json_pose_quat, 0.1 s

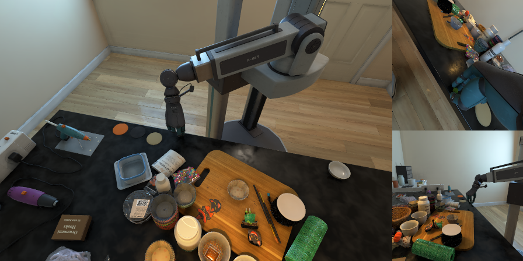R -11 -507 19, -3 2 -100, 94 -34 -3, 12, tips 15 34 122, 24 61 122, 7 62 123, -8 29 71, -17 30 62. Camera 478 -729 671, -54 33 -77, 52 85 0
{"arm": {"position": [-0.011, -0.507, 0.019], "rotation": [0.014, -0.820, -0.573, 0.007], "gripper": 0.012, "thumb": [0.015, 0.034, 0.122], "index": [0.024, 0.061, 0.122], "middle": [0.007, 0.062, 0.123], "ring": [-0.008, 0.029, 0.071], "little": [-0.017, 0.030, 0.062]}}

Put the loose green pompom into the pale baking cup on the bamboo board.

{"arm": {"position": [-0.003, -0.510, 0.035], "gripper": 0.000, "thumb": [0.015, 0.039, 0.120], "index": [0.023, 0.059, 0.122], "middle": [0.007, 0.058, 0.122], "ring": [-0.008, 0.029, 0.069], "little": [-0.017, 0.031, 0.061]}}
